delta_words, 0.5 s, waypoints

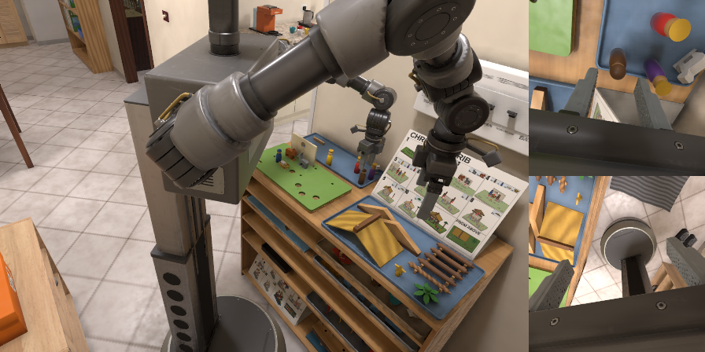R 363 452 555, 0 100 0, -34 0 -94, 110. L 448 758 1126, 0 100 0, 80 0 61, 44. Base. Camera 862, 2 59 80, 100 -4 0

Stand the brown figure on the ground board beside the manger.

R right 0 L down 60 away 1 tipaway 0 B500500500
